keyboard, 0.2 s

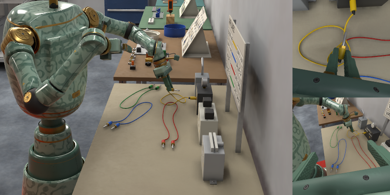R -120 461 1619, 27 40 88, 96 -13 -23, 110. L 115 773 2050, 36 92 -14, -37 0 -93, 14. Base. Camera 851, 0 37 93, 100 0 0

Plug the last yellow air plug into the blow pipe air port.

L> d10 f1 w45 q9 x14
